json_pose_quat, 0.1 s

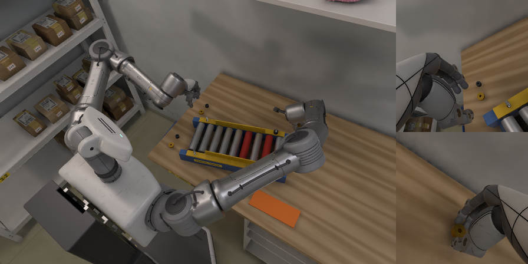R 793 -308 24, 0 0 -100, 100 -8 0, 23, tips 15 30 134, 26 69 135, 6 68 135, -11 46 60. L 560 109 180, 0 1 -100, -95 -31 0, 39, tips 14 -23 134, 26 -77 135, 7 -78 136, -11 -43 71. Base. Camera -41 -505 1103, 41 43 -80, 59 -80 -12
{"right": {"position": [0.793, -0.308, 0.024], "rotation": [0.001, 0.734, 0.679, 0.000], "gripper": 0.023, "thumb": [0.015, 0.030, 0.134], "index": [0.026, 0.069, 0.135], "middle": [0.006, 0.068, 0.135], "ring": [-0.011, 0.046, 0.060]}, "left": {"position": [0.560, 0.109, 0.180], "rotation": [0.002, -0.810, 0.587, 0.002], "gripper": 0.039, "thumb": [0.014, -0.023, 0.134], "index": [0.026, -0.077, 0.135], "middle": [0.007, -0.078, 0.136], "ring": [-0.011, -0.043, 0.071]}, "base": [0.000, 0.000, 0.000]}

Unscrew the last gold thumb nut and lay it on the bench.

{"right": {"thumb": [0.015, 0.030, 0.133], "index": [0.026, 0.070, 0.135], "middle": [0.006, 0.069, 0.135], "ring": [-0.011, 0.045, 0.061]}}
